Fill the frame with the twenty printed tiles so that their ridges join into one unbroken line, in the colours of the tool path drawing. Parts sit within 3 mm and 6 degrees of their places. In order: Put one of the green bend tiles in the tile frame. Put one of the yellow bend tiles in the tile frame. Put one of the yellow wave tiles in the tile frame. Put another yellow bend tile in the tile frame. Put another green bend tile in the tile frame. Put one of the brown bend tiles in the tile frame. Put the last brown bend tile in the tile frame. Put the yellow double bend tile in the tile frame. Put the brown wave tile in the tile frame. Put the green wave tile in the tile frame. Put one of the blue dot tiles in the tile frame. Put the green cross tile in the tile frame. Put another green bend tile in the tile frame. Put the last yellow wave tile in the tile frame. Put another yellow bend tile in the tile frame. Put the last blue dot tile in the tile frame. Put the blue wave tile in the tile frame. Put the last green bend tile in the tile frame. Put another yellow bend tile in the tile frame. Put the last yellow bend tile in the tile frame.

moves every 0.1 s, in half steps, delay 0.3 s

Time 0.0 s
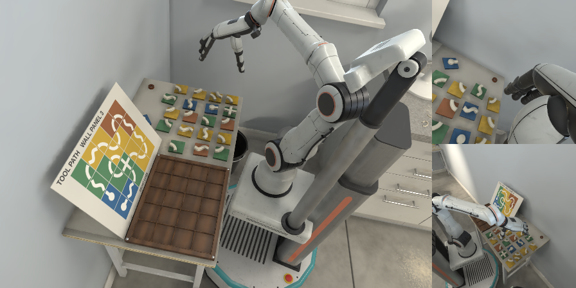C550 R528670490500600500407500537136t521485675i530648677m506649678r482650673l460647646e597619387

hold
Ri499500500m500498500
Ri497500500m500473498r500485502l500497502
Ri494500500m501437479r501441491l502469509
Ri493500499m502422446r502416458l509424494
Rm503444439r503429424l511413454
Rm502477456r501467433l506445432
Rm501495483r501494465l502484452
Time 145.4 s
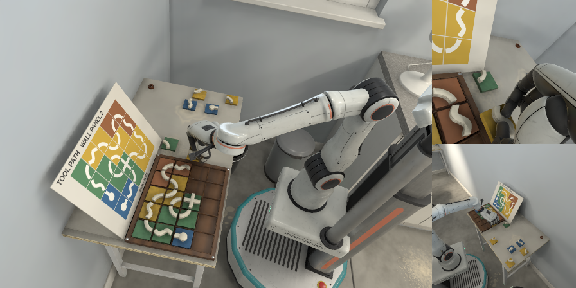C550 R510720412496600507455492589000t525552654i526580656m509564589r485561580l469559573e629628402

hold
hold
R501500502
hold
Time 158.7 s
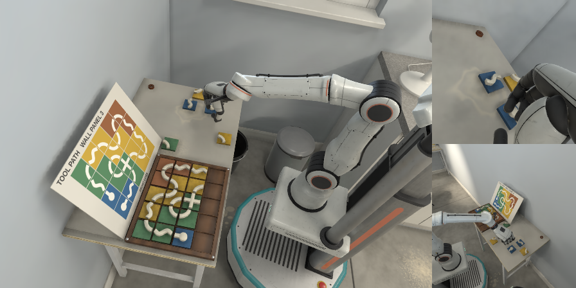C550 R523720473498600503460496592017t524539654i524594657m509562605r486557593l469555584e632628400

R502508516504502502500
hold
hold
hold
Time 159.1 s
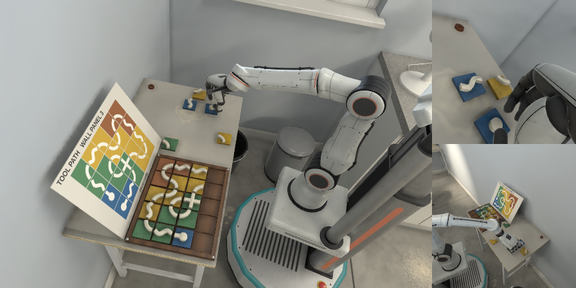C550 R525724488498600504463495593017t524539654i524594657m509562605r486557593l469555584e625628404

R500508500
R500518500502500499500
R502524499
R502524499
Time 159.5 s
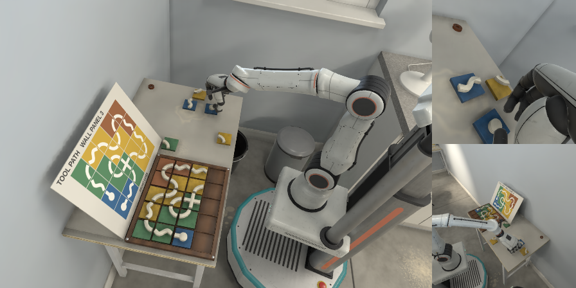C550 R525724489497600506464494593017t524539654i524594657m509562605r486557593l469555584e625628404

R502520499
R500514500t500503500i500497499
R500506500t500508500i501491500
R502502499t500512500i501488500
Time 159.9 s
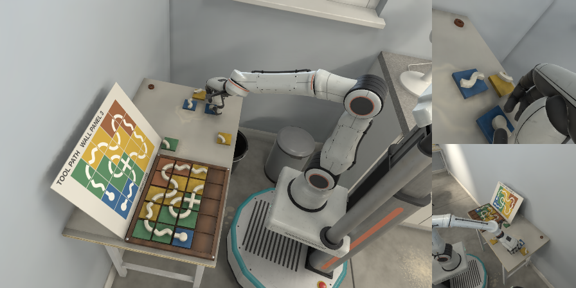C550 R525729489498600506464493593017t524539654i524594657m509562605r486557593l469555584e624628405

Ri501489500
Rt500497499i500499498
Rt501499497i501496496m500500497r500500497l501501498
Rt501503496i502494495m500500495r500500496l501501496
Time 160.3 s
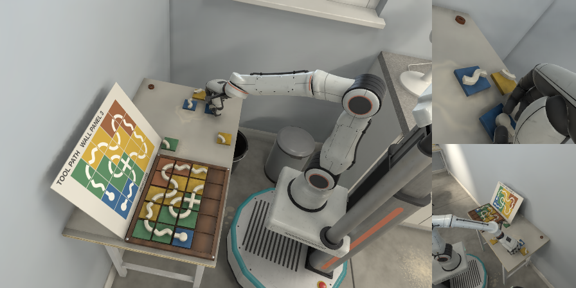C550 R525731489498600506464493593009t524545655i525588658m509562605r486557593l469555584e623628405

Ri501495497r500500496
Rt501508498i501493498m500500495r500500496l501501496
Rm500500496r500500496l501501497
R500490500m500500496r500501496l501501497
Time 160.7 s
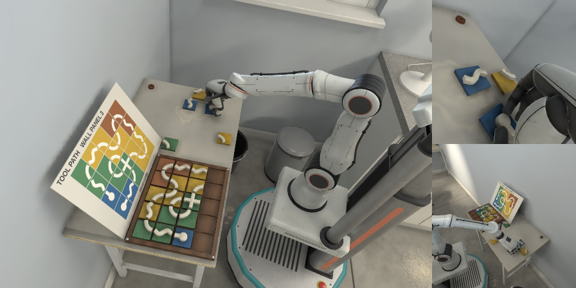C550 R525731489498600506464493593010t525543654i525586656m509562602r486557591l470556582e623628405

R500478500t500507498m500500496r500501496l500501497
R502462499m500500496r500501496l500501497
R501454492500498500500m500500496r500501496l500501497
R499454473500492500500m500501496r500501496l500501497
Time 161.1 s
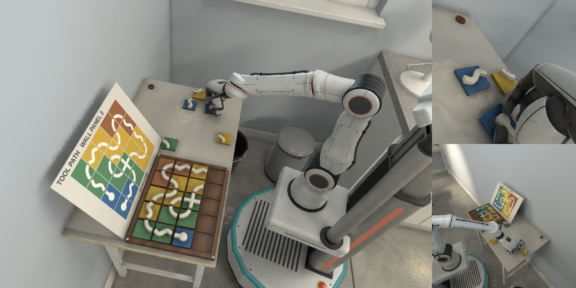C550 R525731489498600506464493593008t525544654i525586656m509562597r486557586l470557578e623628405

R498460451500486500500
R498474423500478500500m500502498r499502498l500501498
R499486397500470500500
R498494380497466500500
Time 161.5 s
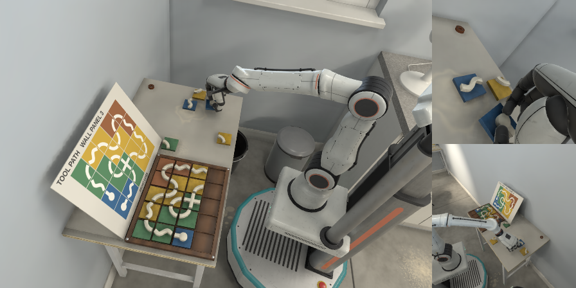C550 R524722486497600507461493592009t524544654i525586657m509562591r486558582l469559574e627628402

R497498376497464500500
R495498372497464500500
R495498372496464501500
R496500374494464499500
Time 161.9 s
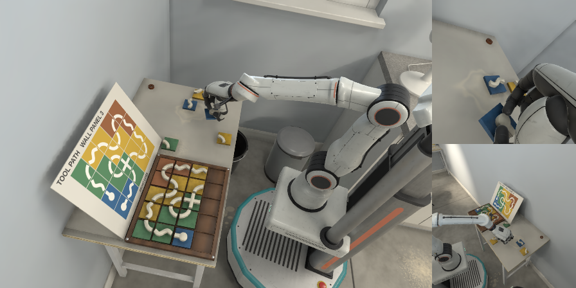C550 R523718465496600507443492582009t524544654i525586657m509564589r486560580l469560572e640629397

R496500374494464499500
R495500372494462499500
R496502374494462499500
R496504374494464499500
